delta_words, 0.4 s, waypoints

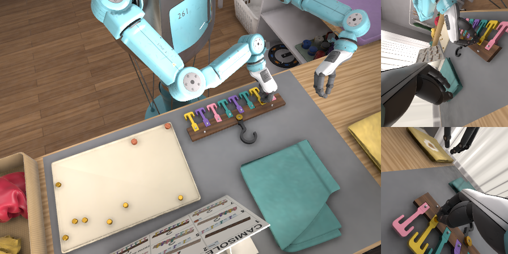R 244 837 597, 0 100 -1, 54 -1 -84, 0, tips 16 44 123, 23 51 125, 7 49 125. L 422 734 539, 18 86 -47, 86 10 51, 10, tips 15 -34 124, 21 -59 125, 4 -59 125. Base. Camera 880, -4 87 49, 100 5 0

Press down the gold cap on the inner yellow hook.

R right 1 down 8 away 1 tipaway 0t502516493i498492496m499492496 L open 1t500500500i500500500m500500500
